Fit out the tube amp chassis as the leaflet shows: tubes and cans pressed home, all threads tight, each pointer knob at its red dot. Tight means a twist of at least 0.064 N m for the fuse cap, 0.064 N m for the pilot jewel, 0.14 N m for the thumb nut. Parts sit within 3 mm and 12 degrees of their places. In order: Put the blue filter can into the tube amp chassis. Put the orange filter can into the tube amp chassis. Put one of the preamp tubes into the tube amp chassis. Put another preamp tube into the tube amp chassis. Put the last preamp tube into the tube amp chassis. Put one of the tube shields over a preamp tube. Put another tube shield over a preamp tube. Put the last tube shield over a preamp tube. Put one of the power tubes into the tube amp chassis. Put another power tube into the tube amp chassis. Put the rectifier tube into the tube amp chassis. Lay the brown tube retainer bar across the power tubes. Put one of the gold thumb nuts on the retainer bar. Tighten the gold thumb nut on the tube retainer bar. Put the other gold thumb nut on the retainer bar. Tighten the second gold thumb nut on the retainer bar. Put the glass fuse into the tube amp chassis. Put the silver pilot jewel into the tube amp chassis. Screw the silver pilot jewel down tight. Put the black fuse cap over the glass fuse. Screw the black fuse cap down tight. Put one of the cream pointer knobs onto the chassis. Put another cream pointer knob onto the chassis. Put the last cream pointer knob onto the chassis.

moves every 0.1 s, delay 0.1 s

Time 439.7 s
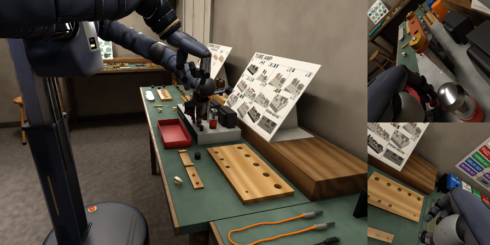C523 R505535397500600500600500506006t515532624i515562625m506543574r490540566l479539560e425493337 L513595481497599510527510404016t515471625i524441626m506440626r490460566l478461560e473527509

L500501500500503500500m500505499
L500501500500518499500m500505500
L500500500500533499500t500494499i499504499m500501499
L499501501500541500500t500488497i499508498m500503498r500500498l501499498e506500532
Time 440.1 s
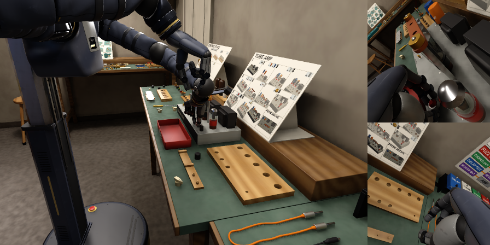C523 R505535397500600500600500506006t515532624i515562625m506543574r490540566l479539560e425493337 L513595481498599510516510402013t515471625i524441626m506445626r490460566l478461560e473527512

L499501500500543501500t501482494i498511496m500505496r500500497l501500497e502506534
L500500500500542500500t501482494i498511496m500506496e501506536
L499500500500542500500i498512496m500507497r500500497l501500497
L499500500500542500500t501484495r500500497
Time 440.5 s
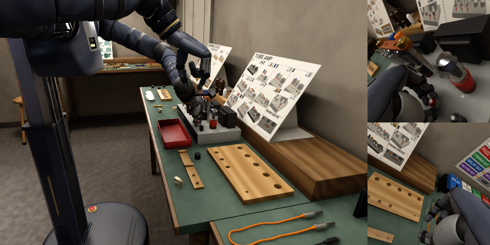C523 R505535397500600500600500506006t515532624i515562625m506543574r490540566l479539560e425493337 L513595481504599509457510410009t515468624i524441626m506446624r490460563l479461557e475529526

L499500500500539500500t501488497i498509497m499505498r500500498
L499500499500525500500t500496499i498503499m500502499r500500501l500500501
L499500499t500501500i499499500m500499500
Lt500503500i499498500m500498500r500500502
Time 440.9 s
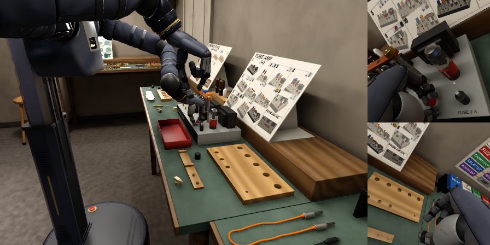C523 R506535397500600500600500506006t515532624i515562625m506543574r490540566l479539560e425493337 L513595481509599506418511444010t515468624i525441626m506446625r491460561l479461556e476524539

L499500499t500504500i500498499m500497499
Lt500505500i500497499m500496499
Lt500506500i500491499m500487500r500500502l500500501
Lt500504500i499491499m500486500l500500502
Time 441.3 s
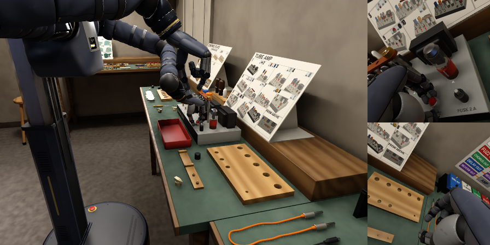C523 R505535397500600500600500506006t515532624i515562625m506543574r490540566l479539560e425493337 L513595481509599506417511445017t515472624i525437626m506442624r491460563l479461557e476524540

Li499495500
L500500500500500500500m500498500r499500502l500500502
L500500500500497500500i500502501m500502501
L501500500500483500500i500502500
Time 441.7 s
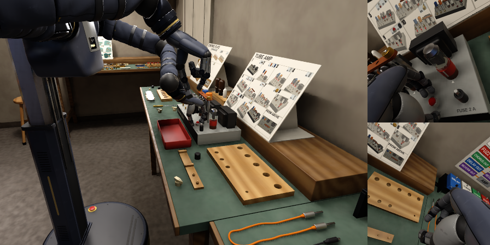C523 R505535397500600500600500506006t515532624i515562625m506543574r490540566l479539560e425493337 L513595481509599506417510445031t515475624i524430625m506429624r490460565l479461559e476524540

L501500500500467500500i500501500
L501500499500459500500
L500500499500457500500
L500500500500458500500t500499500e494508464
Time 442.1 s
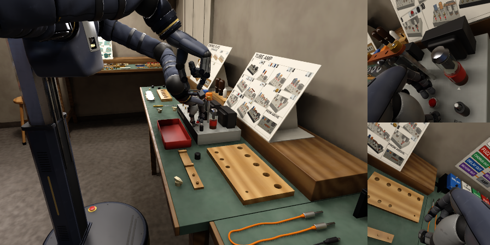C523 R505535397500600500600500506006t515532624i515562625m506543574r490540566l479539560e425493337 L513595481506600508445510417030t515476624i524431625m506431625r490460566l479461560e474530530

L500501501501458500500e498494463
L501501501501458500500e500486463
L502500500500461500500t501497501i500505500m500504500e499486467
L502500500500476500500t501497501m500505500
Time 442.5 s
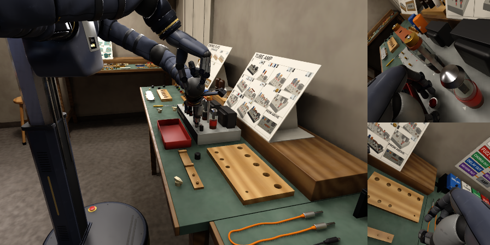C523 R505535397500600500600500506006t515532624i515562625m506543574r490540566l479539560e425493337 L513595481499599510505510401029t514475624i524431625m506431625r490460566l479461560e473529514

L501500501500491500500t501496501i500506500m500505500
Lt501495500i500506500m500505500
Lt501494500i500506500m500505500
Lt501498500i500506500m500505500
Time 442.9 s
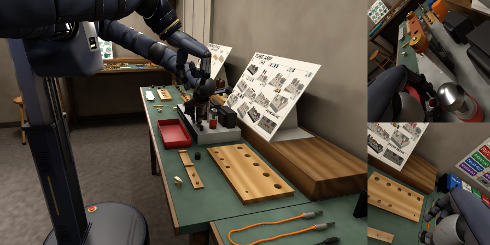C523 R505535397500600500600500506006t515532624i515562625m506543574r490540566l479539560e425493337 L513595481497599510527510404019t514471625i524438626m506437625r490460566l479461560e473527509

Li500506500m500505500
Li500501499m500505499
L500501500500503500500m500506500
L500501500500518500500m500505500
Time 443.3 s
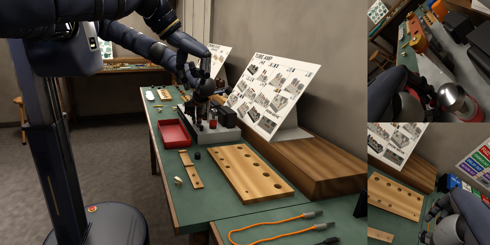C523 R505535397500600500600500506006t515532624i515562625m506543574r490540566l479539560e425493337 L513595481497599510527510404013t514471625i524442626m506443625r490460566l479461560e473527509

L500501501500534500500t500494498i499505499m500501499
L500501501500541500500t500487496i499508498m500503497r500499498l500500498
L499501500500543500500t500481494i498511497m500506496r500500497l501500497e502506535
L499500500500543500500t501480494m499507496
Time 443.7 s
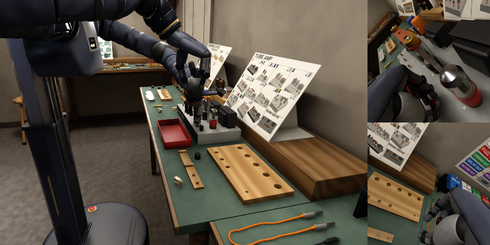C523 R505535397500600500600500506006t515532624i515562625m506543574r490540566l479539560e425493337 L513595481501599510487510401011t515469625i524442626m506445625r490460566l479461559e475527518

L499500500500542500500t501482494i497511496r500500497l501499497
L499500500500542500500r500500497e503493537
L499500500500540500500t501487496i498509497m500505497r500500498l500500499
L499500500500525500500t501496499i500503499m501502499r500500501l500501501
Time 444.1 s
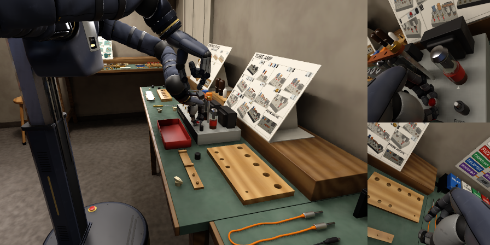C523 R505535397500600500600500506006t515532624i515562625m506543574r490540566l479539560e425493337 L513595481507599508431510428009t514467624i524441626m505445625r490460562l479460556e476526534

L499500500500509500500t500501500i501500500m501499500r500500502
Lt500503500i500498500m500498500
Lt499504500i500497500m500497500
Lt500505500i499496500m500496500
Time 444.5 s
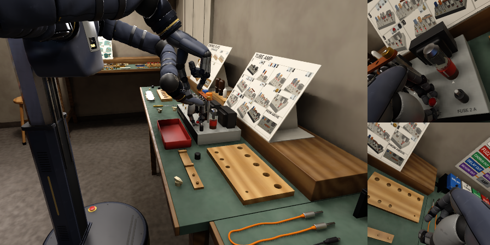C523 R506535397500600500600500506006t515532624i515562625m506543574r490540566l479539560e425493337 L513595481509599506417511445013t515469624i525439626m506443625r490460563l479461557e476525540

Lt500510500i500491499m500488500r500500502l500500502
Lt500510500i499493499m500487500
Lt500509500i499496499m500491500r500500502
Lm500498500l501500501
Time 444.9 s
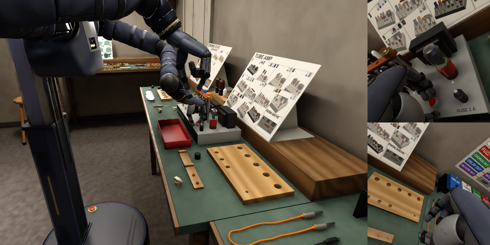C523 R505535397500600500600500506006t515532624i515562625m506543574r490540566l479539560e425493337 L513595481509599506417511445029t515476624i524431626m506433625r490460564l478461558e476525540

Lt500497500
Lt500495500m500502500r500500501
Lt500495500
hold
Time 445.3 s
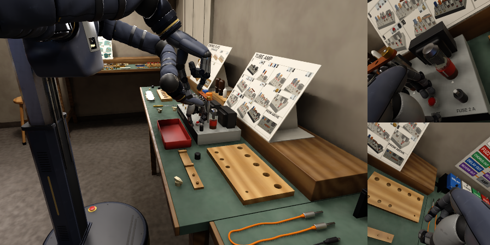C523 R505535397500600500600500506006t515532624i515562625m506543574r490540566l479539560e425493337 L513595481509599506417511445032t515478624i523431625m506431625r490460565l479461559e476525540

hold
L501499500500483500500t500498500
L501499500499465500500
L501500499500458500500
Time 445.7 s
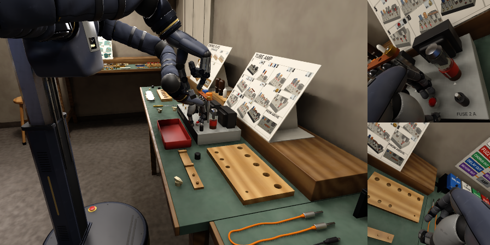C523 R505535397500600500600500506006t515532624i515562625m506543574r490540566l479539560e425493337 L513595481507599507427510432032t513478624i523431625m506431625r490460566l479461559e475526538

L501501499501457500500e494512461
L501500499500457500500
L500500500500458500500e498495463
L500500500500458500500e501485463
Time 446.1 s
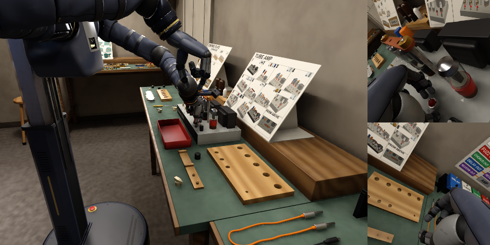C523 R506535397500600500600500506006t515532624i515562625m506543574r490540566l479539560e425493337 L513595480502600510482510402029t514475624i523431625m506431625r490460566l479461559e473532522

L501500500501461500500t501497500i500503500m500503500e498485466
L501500500500475500500t501496500i500504500m500504500
Li500504500m500504500
L500500501500499500500t500497500i500504500m500504500
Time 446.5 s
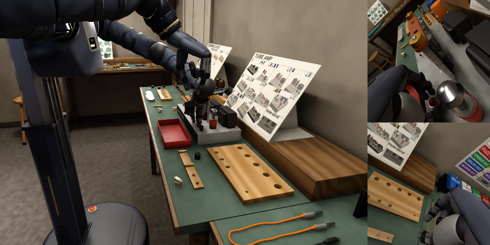C523 R506535397500600500600500506006t515532624i515562625m506543574r490540566l479539560e425493337 L513595480497599510527510404023t515472624i523434625m506434625r490460566l479461559e473527509

Lt500497500i500504500m500504500
Lt500497500i500504500m500504500
Lt500502500i500504500m500504500
Lt500502500i500504500m500504500
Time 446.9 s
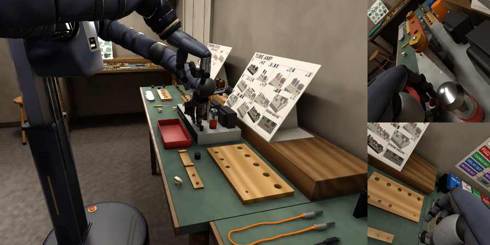C523 R505535397500600500600500506006t515532624i515562625m506543574r490540566l479539560e425493337 L513595480497599510527510404016t515470624i523438625m506439625r490460566l479461559e472527509

Li500505500m500504500
Li500499500m500504500
Lm500504500
Lm500505500
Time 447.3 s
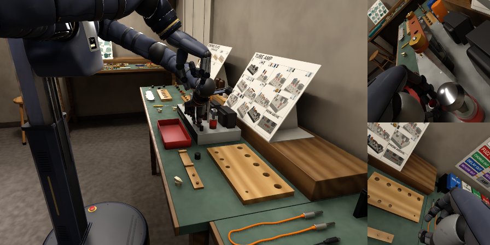C523 R505535397500600500600500506006t515532624i515562625m506543574r490540566l479539560e425493337 L513595481497599510527510404015t515472624i524440626m506443625r490460566l479461559e472527509

Lt500496499i500503499m500501499
Lt500491498i500506499m500502498r500499498l500499499
Lt501487497i499508498m500505497r500500497l500500497
hold
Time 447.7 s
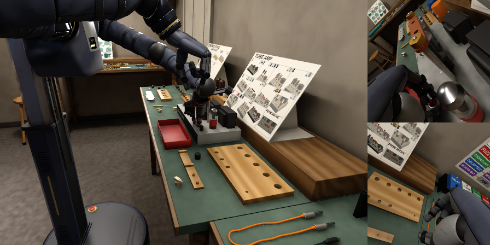C523 R505535397500600500600500506006t515532624i515562625m506543574r490540566l479539560e425493337 L513595481497599510527510404012t515469624i524441625m506444625r490460565l479461559e472527509

L500499500500503500500r500500497l501500497
L500499501500517500500i499507498r500500497
L500500501500533500500l501499498
L500500501500541500500t501489497m500506497r500500497l500500498
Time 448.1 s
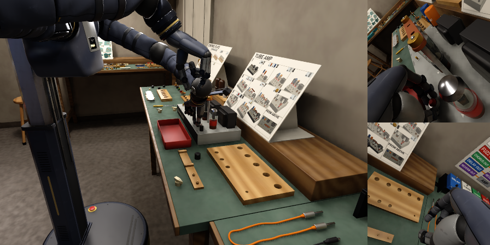C523 R506535397500600500600500506006t515532624i515562625m506543574r490540566l479539560e425493337 L513595480499599510510510401011t515468624i524441625m506445625r490460561l479461555e473527511

L499500501500542500500t502487496i498508497l500500498e502506537
L499500500500542500500t502486496i498509497m499507497r500499497l500500498
L500500500500542500500t502485495l500499498
L500500500500542500500i498510497
